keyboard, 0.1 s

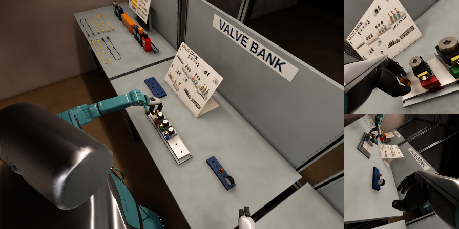R 275 804 120, 35 85 41, 1 -44 90, 30, tips 15 24 125, 24 69 125, 6 69 125. L -96 921 733, 1 100 1, -71 1 -70, 28, tips 15 -25 125, 24 -68 126, 6 -68 125. Base. Camera 977, 0 79 61, 100 0 0

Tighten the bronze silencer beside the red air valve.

L> a1 f3 q4
